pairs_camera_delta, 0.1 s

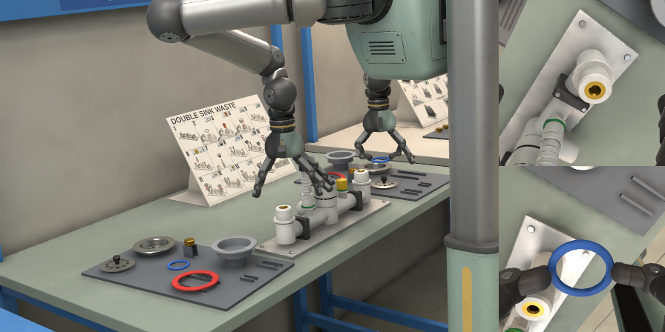R 373 -18 2008, 9 97 25, 99 -5 -15, 45, tips 0 -33 130, 23 87 141, 0 30 130, -23 84 142. L 91 58 1683, 9 96 25, -98 4 19, 126, tips 0 76 145, 23 -100 131, 0 -74 147, -23 -102 129. Base. Camera 641, -9 -96 -25

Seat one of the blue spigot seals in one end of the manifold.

R: position x=-38 y=+3 z=-27 rotation rx=-0.2 ry=+0.2 rz=+0.0 grip=-15 thumb thumb_x=+0 thumb_y=+2 thumb_z=+0 index index_x=+0 index_y=+4 index_z=-3 middle middle_x=+0 middle_y=-4 middle_z=-2 ring ring_x=+0 ring_y=+0 ring_z=+0 | L: position x=+0 y=+0 z=+0 thumb thumb_x=+0 thumb_y=+1 thumb_z=+0 index index_x=+0 index_y=-3 index_z=-3 middle middle_x=+0 middle_y=+0 middle_z=+0 ring ring_x=+0 ring_y=+0 ring_z=+0 | base forward=+0 left=+0 turn_left=+0.0
